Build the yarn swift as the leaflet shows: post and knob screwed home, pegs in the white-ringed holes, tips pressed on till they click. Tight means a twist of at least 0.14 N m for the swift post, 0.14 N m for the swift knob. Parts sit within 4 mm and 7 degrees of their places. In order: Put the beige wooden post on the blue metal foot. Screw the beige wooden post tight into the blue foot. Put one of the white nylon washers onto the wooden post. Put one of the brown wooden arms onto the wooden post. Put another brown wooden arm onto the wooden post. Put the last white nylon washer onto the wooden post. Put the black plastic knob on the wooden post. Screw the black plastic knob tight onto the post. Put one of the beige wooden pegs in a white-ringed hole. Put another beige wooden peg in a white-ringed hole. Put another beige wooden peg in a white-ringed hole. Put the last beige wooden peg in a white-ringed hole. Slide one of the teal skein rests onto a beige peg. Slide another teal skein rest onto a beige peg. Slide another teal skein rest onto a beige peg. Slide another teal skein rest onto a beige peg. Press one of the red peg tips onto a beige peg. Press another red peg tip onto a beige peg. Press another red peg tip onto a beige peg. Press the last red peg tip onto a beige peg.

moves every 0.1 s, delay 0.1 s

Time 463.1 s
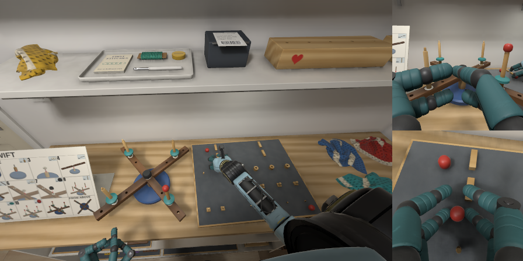C546 R524677364482566573596497526010t519487630i519513630m481516631r481483631e569621260 L437634278500481598600503501000t501500633i519487605m481487606r481513605e440601158 E476546

Rm500474487r500526487
Rt500506497
Ri500490495r500525488
Rm500475488
Ri500491495r500524488
Rm500476488
hold
Rt500505498
Rr500524489
hold
hold
hold
hold
hold
hold
hold
hold
Ri500492496
Rr500523489
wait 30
R500495500
R500490500
R500480499
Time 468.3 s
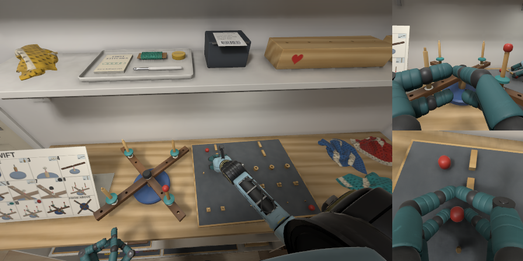C546 R523676364482566573596497526000t519492627i519504626m481515631r481483631e569621260 L437634278500481598600503501000t501500633i519487605m481487606r481513605e440601158 E476546

R499471498500498500500
R496464496500493500500e521493504
R490460492500488500500
R481460485500484500500
R472461479500481500500
